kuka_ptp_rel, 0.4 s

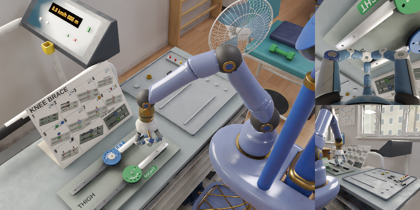R joints -35 29 5 102 -3 49 19, 417 295 81, 0 1 -100, 92 39 0, 23, tips 0 -21 132, 16 9 132, -17 9 132. Torso joints 538. Base. Camera -133 888 1138, 44 -53 -72, -76 -65 1

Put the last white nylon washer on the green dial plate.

PTP_REL {A1 -7.28, A2 3.63, A3 0.74, A4 -6.38, A5 -0.86, A6 2.77, A7 8.14}
GRIP(8.3)
